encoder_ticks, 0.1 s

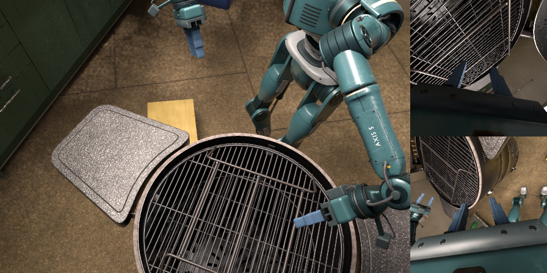R joints 100 15 -79 74 -68 76 -118, 507 67 1225, 0 56 -83, -1 -83 -56, 45. L joints 122 20 112 78 89 84 -4, 465 577 1141, 59 -26 -76, 80 7 60, 51. Torso joints 480. Camera 776 699 1874, -23 -48 -85, -91 42 0
3188,2221,1152,2892,1278,2910,702,45,3432,2270,3320,2939,3066,3005,1998,51,480

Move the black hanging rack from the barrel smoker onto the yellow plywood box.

3174,2191,1167,2845,1280,2884,677,45,3419,2313,3345,2868,3050,3051,1864,51,480
